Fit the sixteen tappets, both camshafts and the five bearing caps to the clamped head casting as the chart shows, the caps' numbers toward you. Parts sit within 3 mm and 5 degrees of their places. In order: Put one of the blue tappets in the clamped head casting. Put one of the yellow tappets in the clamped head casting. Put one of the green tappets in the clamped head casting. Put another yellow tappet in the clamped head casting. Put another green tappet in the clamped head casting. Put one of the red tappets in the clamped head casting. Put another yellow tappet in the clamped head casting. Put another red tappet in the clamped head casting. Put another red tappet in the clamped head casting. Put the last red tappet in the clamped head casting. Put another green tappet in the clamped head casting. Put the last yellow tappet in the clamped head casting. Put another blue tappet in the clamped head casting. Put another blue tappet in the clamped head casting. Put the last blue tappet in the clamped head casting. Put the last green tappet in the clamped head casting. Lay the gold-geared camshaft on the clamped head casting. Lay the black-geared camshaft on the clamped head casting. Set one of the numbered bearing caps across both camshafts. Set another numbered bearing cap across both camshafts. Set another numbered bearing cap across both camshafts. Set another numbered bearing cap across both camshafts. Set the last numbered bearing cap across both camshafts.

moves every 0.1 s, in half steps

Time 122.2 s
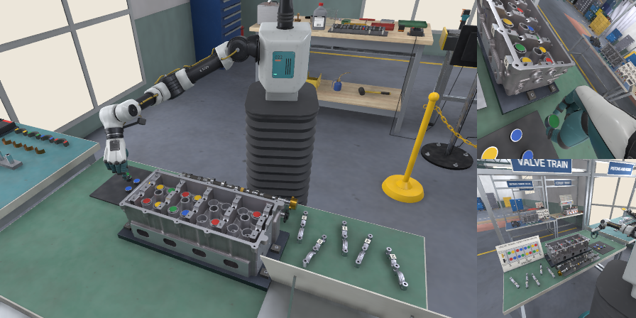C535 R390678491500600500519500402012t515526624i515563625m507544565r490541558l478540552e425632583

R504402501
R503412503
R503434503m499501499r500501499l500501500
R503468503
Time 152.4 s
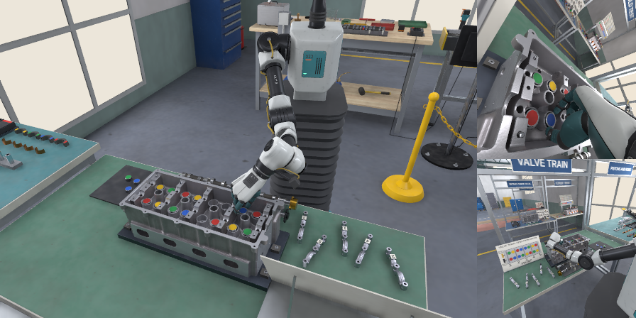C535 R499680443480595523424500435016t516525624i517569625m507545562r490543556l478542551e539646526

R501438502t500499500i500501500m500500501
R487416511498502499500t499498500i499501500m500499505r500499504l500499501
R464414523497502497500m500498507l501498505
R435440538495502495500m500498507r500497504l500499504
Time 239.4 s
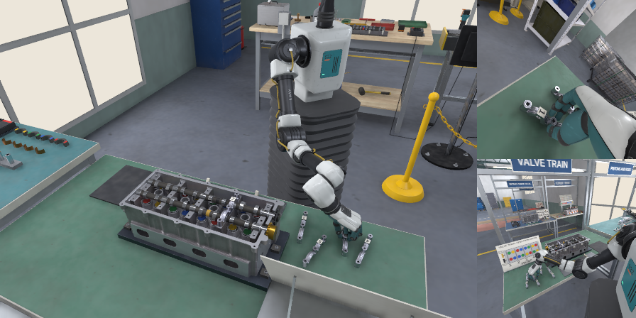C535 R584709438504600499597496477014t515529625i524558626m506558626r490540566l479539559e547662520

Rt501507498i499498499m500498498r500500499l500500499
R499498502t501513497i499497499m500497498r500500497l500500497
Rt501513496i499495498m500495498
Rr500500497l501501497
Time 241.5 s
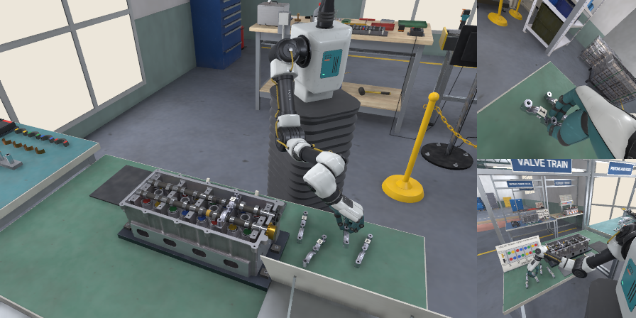C535 R584696438504600499597496476011t515532624i524559626m506559626r490540559l479539554e546662519

R483386501500504500500
R471384498502506501500
R456392494502506501500
R440402491500506500500
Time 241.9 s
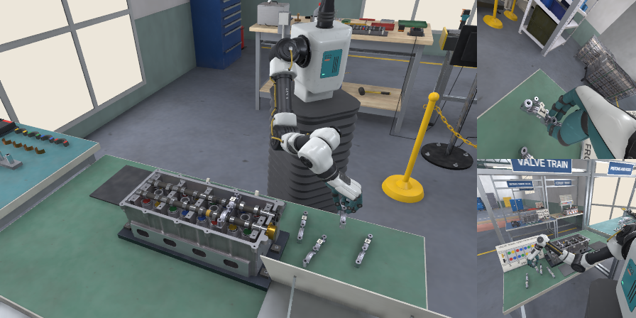C535 R576674437503600499596496472011t515532624i524559626m506559626r490540559l479539554e540658514

R420416488500506500500
R408434486502506501500
R397452483502508501500
R393470482500508500500
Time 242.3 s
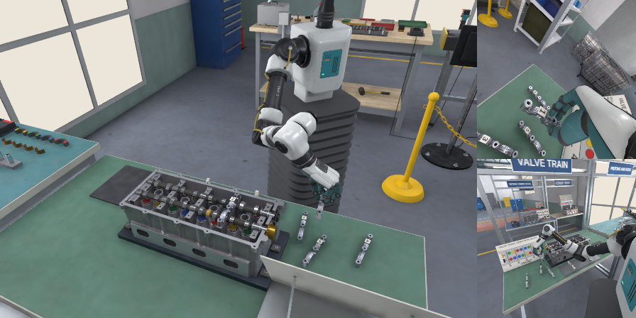C535 R556662433503600499594497467011t515532624i524559626m506559626r490540559l479539554e523650509

R391484481500506500500
R387492482500506500500
R387496482500508500500
R387498482500508500500
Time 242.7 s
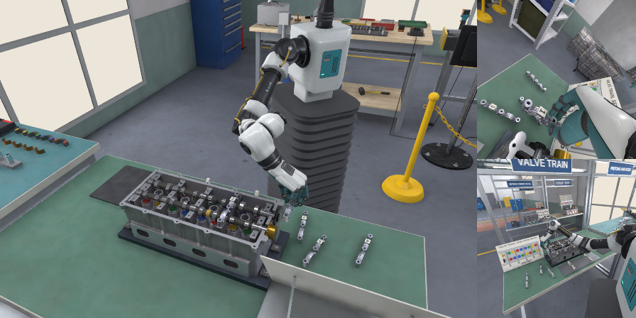C535 R533661429503600499593496462011t515532624i524559626m506559626r490540559l479539554e506642510

R389500481
R397504481498502501500
R426520489499502502500
R462530495
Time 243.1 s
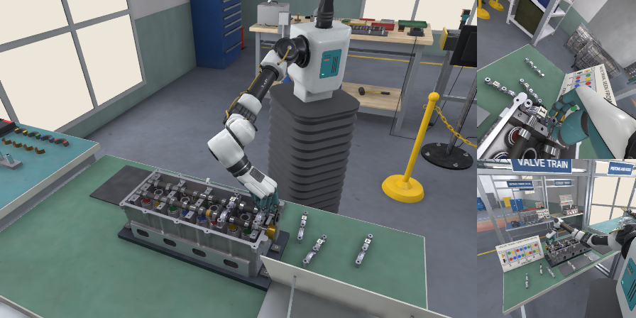C535 R514665426503600499592496460011t515532624i524559626m506559626r490540559l479539554e499635510

R487524501
hold
hold
hold
hold
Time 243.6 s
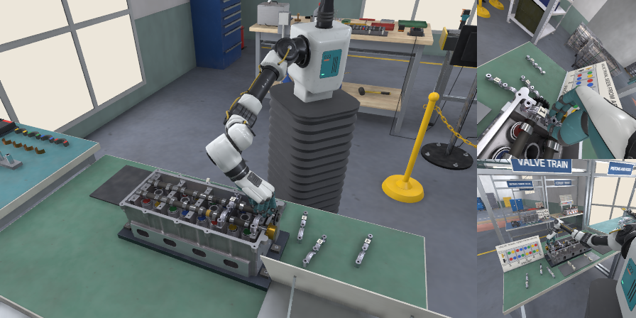C535 R513667426503600499592497460011t515532624i524559626m506559626r490540559l479539554e499635510

R501498502497498497500
R501502502495496496500
R501504504495498496500
R501504504
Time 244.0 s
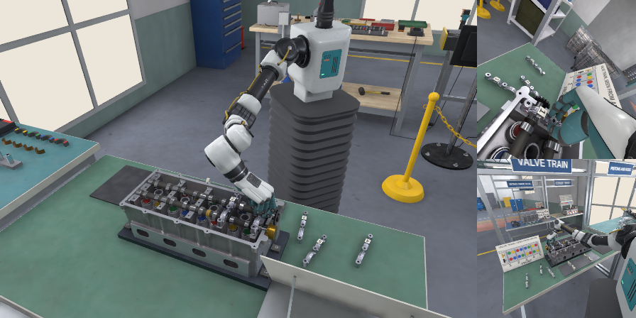C535 R513668425505600496592494462011t515532624i524559626m506559626r490540559l479539554e498635511

R501506504
R503508503
R503510503
R501510502
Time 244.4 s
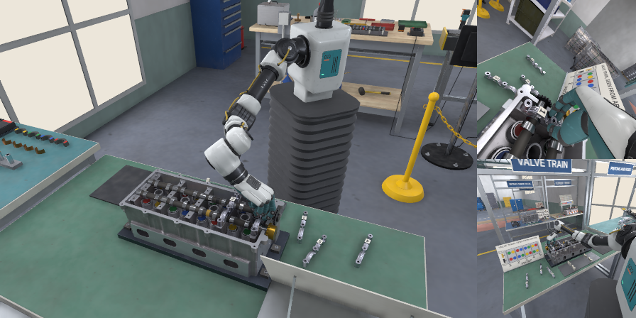C535 R513671425505600496592494462011t515532624i524559626m506559626r490540559l479539554e498636511

hold
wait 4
R501498502t500506498i500497499m500497499
Rt500499500i500499500m500499500
Rt500498500i500502500m500502500
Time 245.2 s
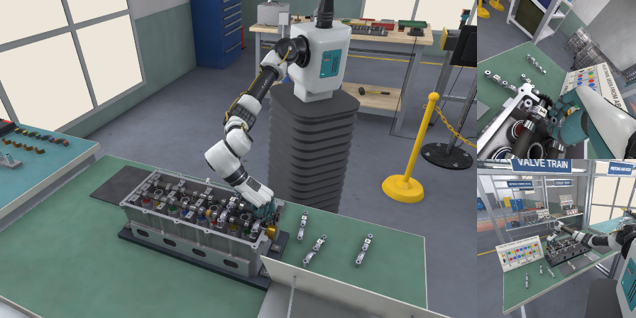C535 R513672425505600496592494462013t515531624i524559626m506559626r490540559l479539554e498636511

Rt500496500i500505500m500505500
Rt500492500i500510500m500511500r500500502l500500501
R503492505t500494500m500509500r500500503l500500502
R505466504t500498500i500509500m500508500r500500504l500501504
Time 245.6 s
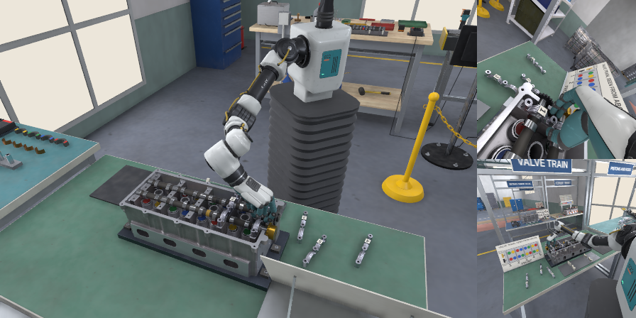C535 R512671425505600496592494462027t515524624i523565625m506567625r491540561l479538555e498636512

R512444503i500507500m500505500r500501503
R545442502i500501500m500501500r500501503l500500503
R582460505502502501500m500498500r500500502
R607476503502504501500i500498500r500500502
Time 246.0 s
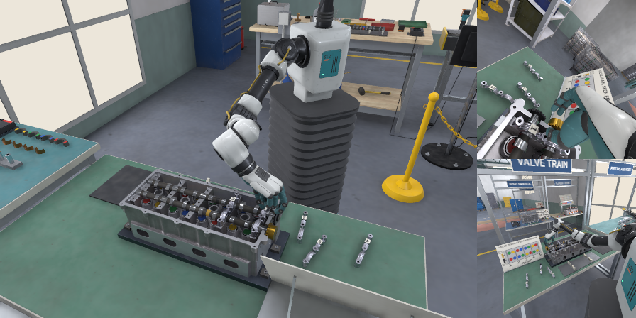C535 R521662425505600496592494461030t515525624i524570625m506570625r491540565l479539559e500637510

R612486503500506500500
R612494503500508500500
R612496503500508500500
R612496503500508500500
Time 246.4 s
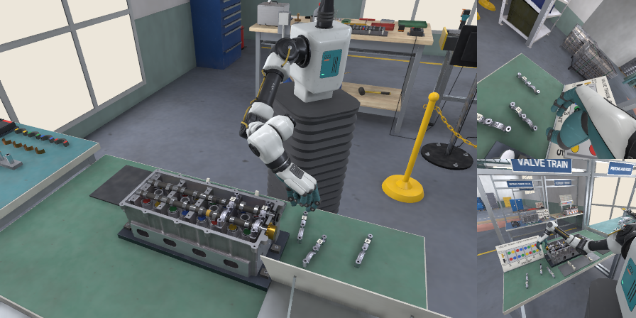C535 R544661425505600497590494456029t515525624i524569625m506569625r491540566l479539559e514644508

R609496504502508501500
R609502504501508502500
R610510502499508502500
R610522502500508500500
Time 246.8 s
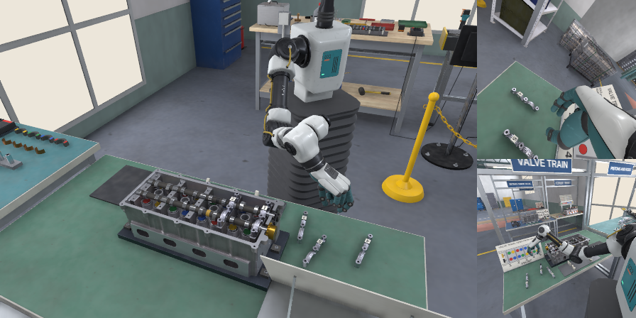C535 R567662425504600497587496451029t515525624i524569625m506569625r491540566l479539559e535650506

R603532502500508500500
R595548504500506500500
R582562503499506502500
R568578503499508502500
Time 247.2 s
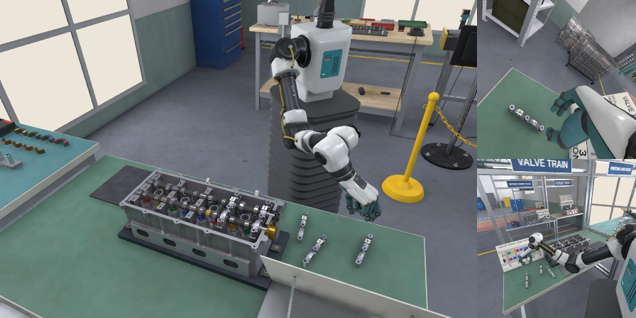C535 R587673425503600498585496447029t515525624i524569625m506569625r491540566l479539559e553653510

R553588503500508500500
R537598502500506500500
R522600502
R510586501
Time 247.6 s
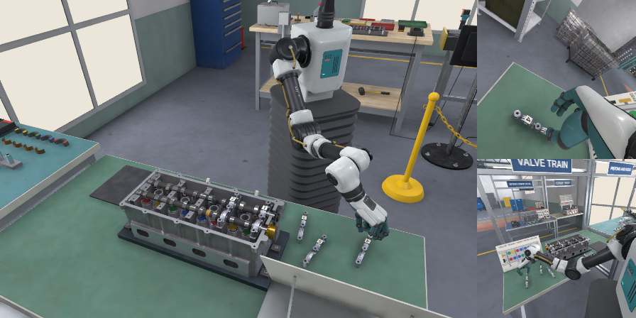C535 R596693425503600499582497443029t515525624i524569625m506569625r491540566l479539559e559655514

R503562503
R501534502
hold
hold
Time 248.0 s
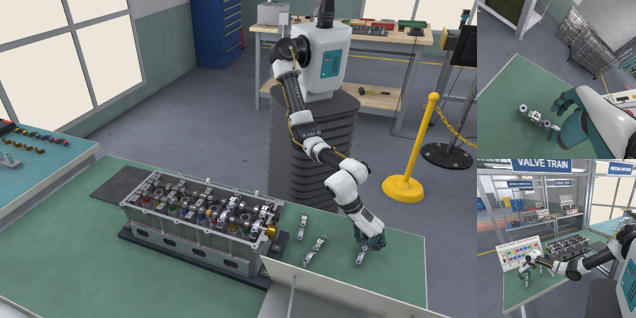C535 R596702425503600498582497443029t515525624i524569625m506569625r491540566l479539559e560656515

hold
hold
R501512502
R501526502
R501532504500502500500
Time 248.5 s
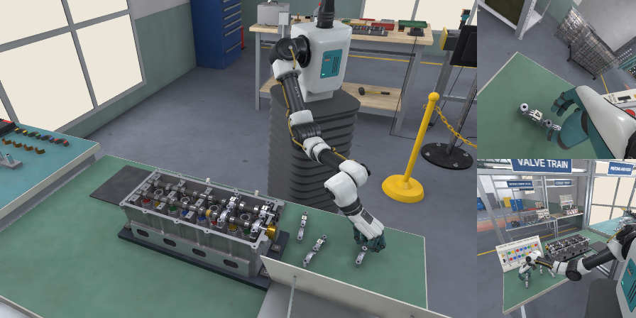C535 R596705425503600498582497443029t515525624i524569625m506569625r491540566l479539559e560656515

R501524502
R501514502
hold
hold
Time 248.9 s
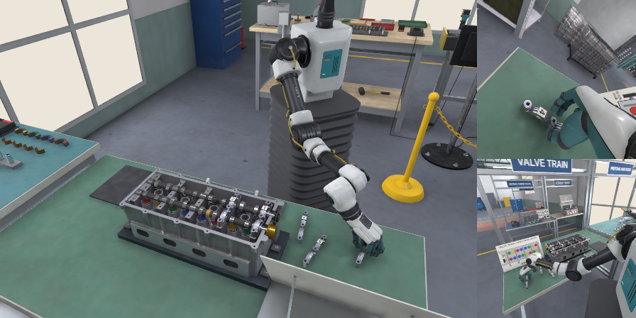C535 R596709425503600498582497443029t515525624i524569625m506569625r491540566l479539559e560656515

Rt500504500i500496500m500495500
R501500502
Ri500496500m500495500
Rt500503500i500495500m500495500
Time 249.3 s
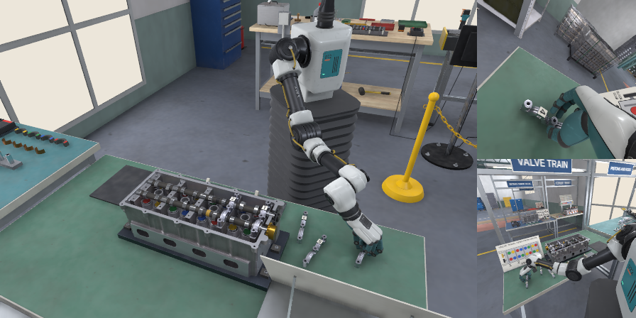C535 R596709425503600498582497443020t515529624i524565625m506563625r491540566l479539559e560656515

Rt500503500m500495500
Rt500503500i500495500m500495500
Rt500501500i500495500m500495500
Rt500499500i500495500m500499500
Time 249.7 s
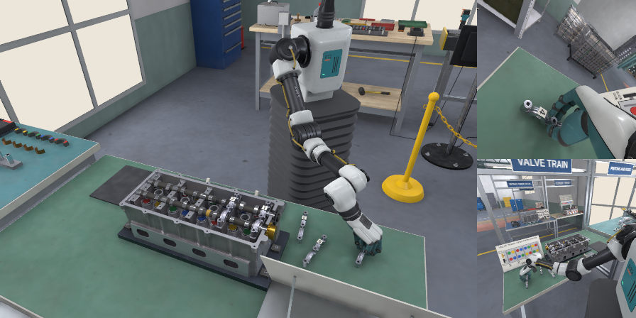C535 R596709425503600498582497443014t515530624i524559626m506559626r491540566l479539559e560656515

Ri500495500m500500499
Rt500505499i500499499m500497499
Rt501510497i499498498m500495498r499500498l500501499
Rt501514497i499497498m500494498r499500497l501500497
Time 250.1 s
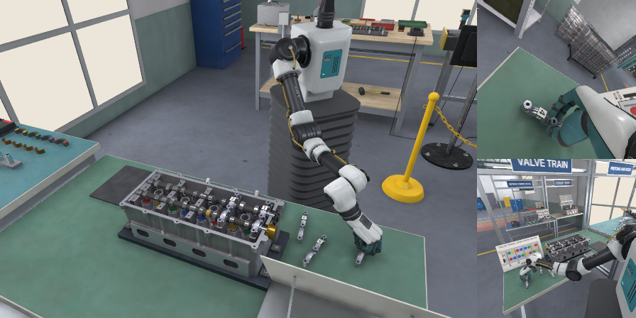C535 R596709425503600498582497443012t515531624i524558625m506558625r490540565l479539559e560656515

Ri499496499l501500497
Rt501511497r500500497l501500497
Ri499495498m499494497r500500497
Rl501499499
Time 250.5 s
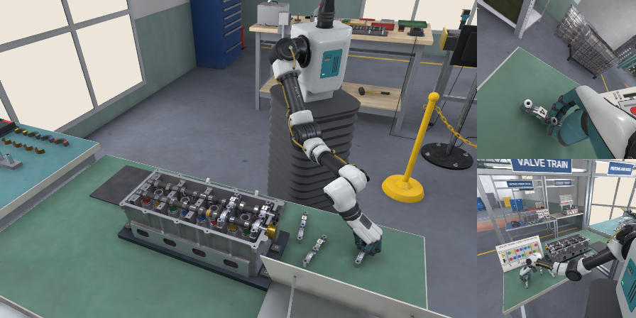C535 R596709425503600498582497443012t515531624i524558625m506558625r490540561l479539555e560656515

Rl501499499
hold
hold
hold
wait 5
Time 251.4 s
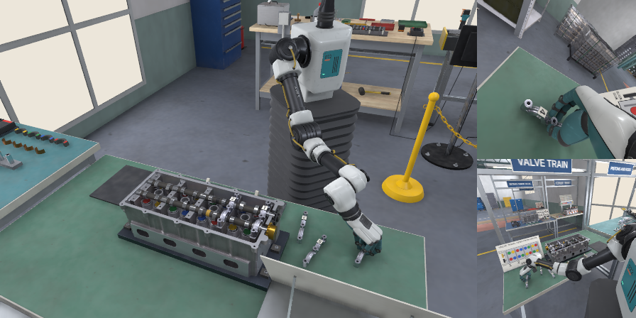C535 R596709425503600498582497443012t515531624i524558625m506557625r490540560l480538555e560656515

R499472504
R499444504
R499416502
R501402502
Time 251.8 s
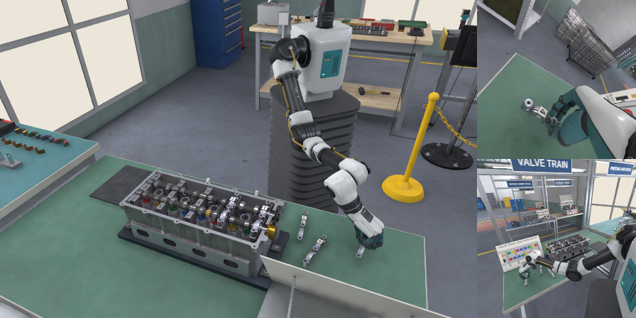C535 R596700425503600498582496443012t516531624i524558625m506557625r490540560l480538555e559657516

R501390502
R501388502
R501388502
R501388502
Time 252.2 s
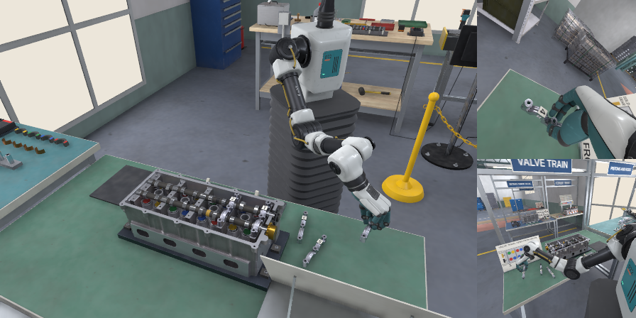C535 R596678425503600497582496443012t516531624i524558625m506557625r490540560l480538554e561653512

R501398504
R501414504
R501446502
R501478502
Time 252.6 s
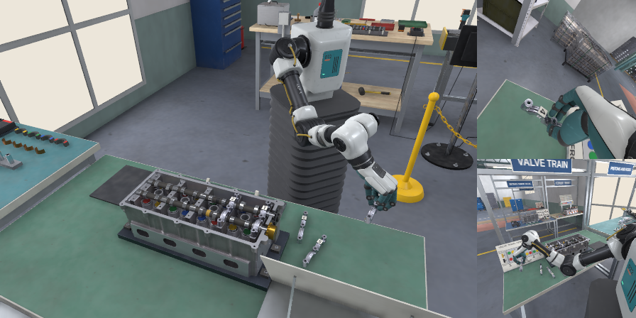C535 R596661425503600498582496443012t516531624i524558625m506557625r490540560l480538554e562648508

hold
hold
B499499499
B497495496
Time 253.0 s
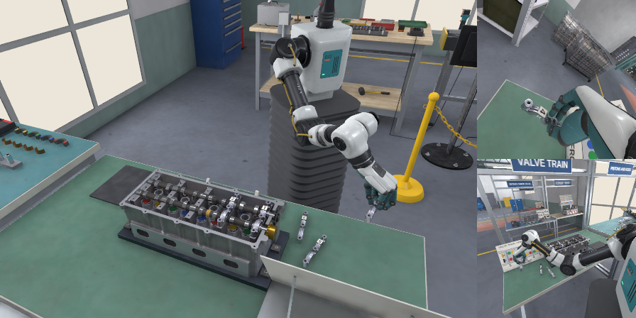C535 R596661425503600498582497442012t516531624i524558625m506557625r490540560l480538554e562648508

B493487489
B487477480
B483470474
B481466471
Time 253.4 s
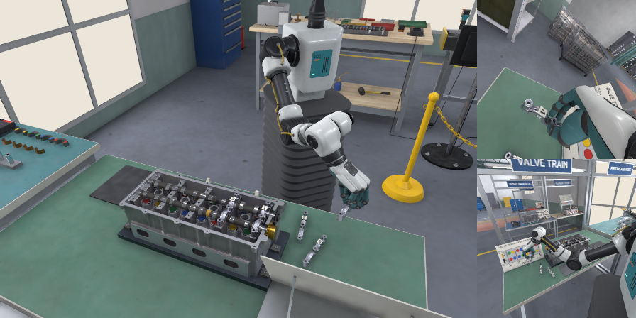C535 R573661427502600498578497437012t516531624i524558625m506557625r490540560l480538554e547648511

B480465470
B481467471
B484473476
B489480483
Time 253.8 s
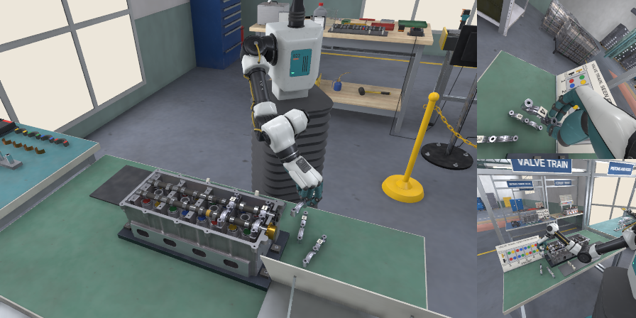C535 R545661431503600498573496431012t516531624i524558625m506557625r490540560l480538554e526648517

B494490491
hold
hold
hold
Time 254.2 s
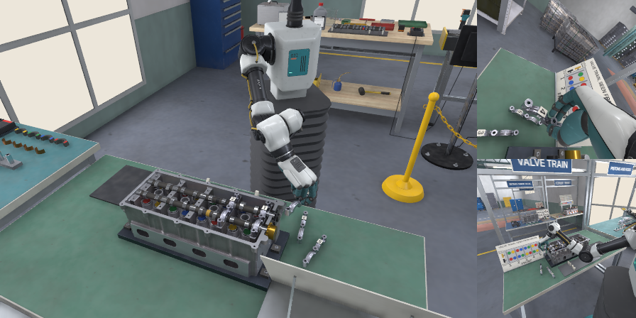C535 R543661431502600498572497431012t516531624i524558625m506557625r490540560l480538554e522648518

hold
hold
hold
hold
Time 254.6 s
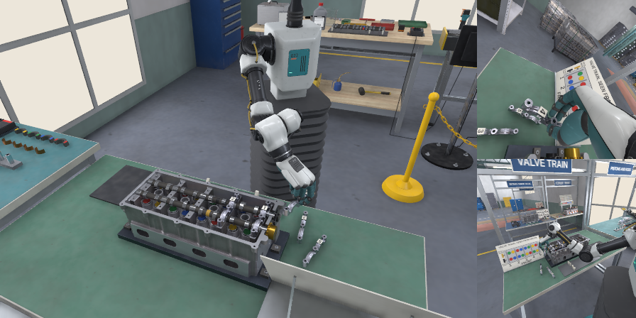C535 R542661431503600498572496431012t516531624i524558625m506557625r490540560l480538554e521648518

hold
hold
hold
R479496509
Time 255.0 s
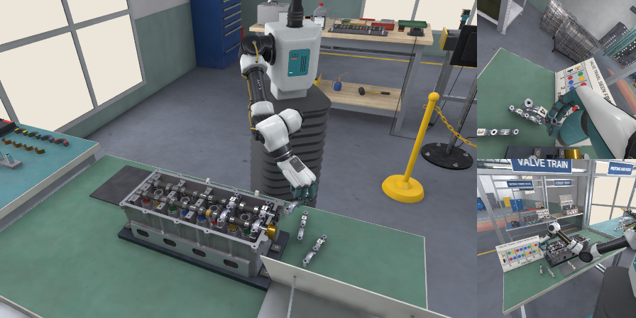C535 R542661431503600498572497431012t516531624i524558625m506557625r490540560l480538554e522648518

R454496516500498500500
R427496521500496500500
R412494523500494500500
R401496526500490500500
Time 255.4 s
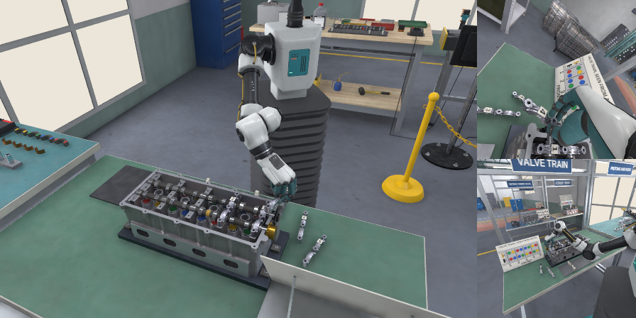C535 R526661436502600497574496433012t516531624i524558625m506557625r490540560l480538554e509651520

R401496528500488500500
R401496528500488500500
R401496528500488500500
R396496529500488500500
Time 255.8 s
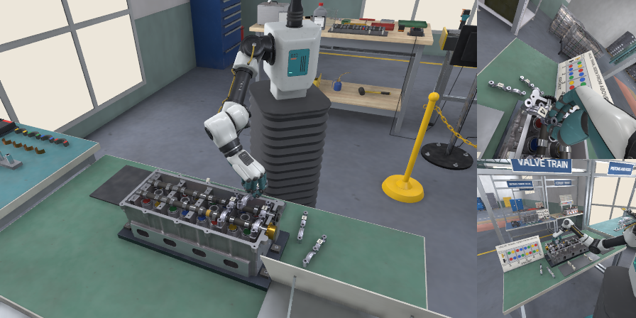C535 R505661441502600497580496440012t516531624i524558625m506557625r490540560l480538554e487650524

R396496529502488501500
R399496527500488500500
R399496525500488500500
R399496527500488500500
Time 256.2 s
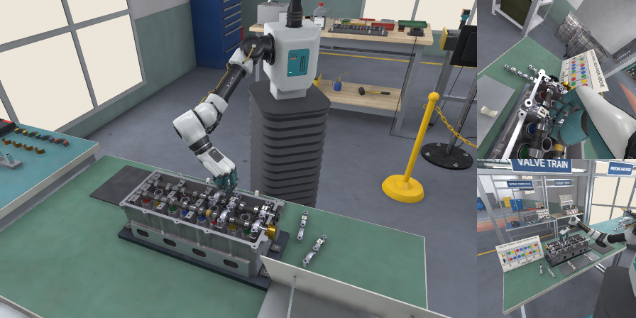C535 R483661447503600498585497447012t516531624i524558625m506557625r490540560l480538554e467643531

R399496527500486500500
R399496527500486500500
R401496528502488501500
R399496527502490501500
